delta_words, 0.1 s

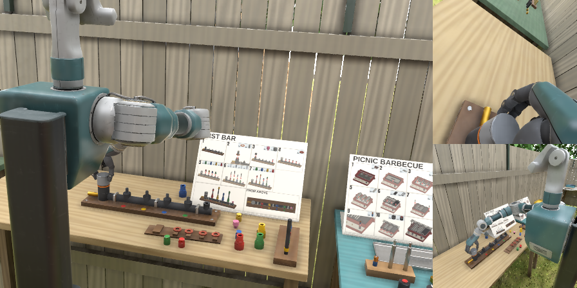R -397 636 1522, 0 100 0, -91 0 41, 40, tips 14 18 124, 24 73 125, 6 73 125, -10 42 56, -22 42 51. Base. Camera 745, 2 30 95, 100 -5 0

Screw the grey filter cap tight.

R right 0 cw 10 close 15t503519496i499491499m500490498r500500500l501500500 B500500500
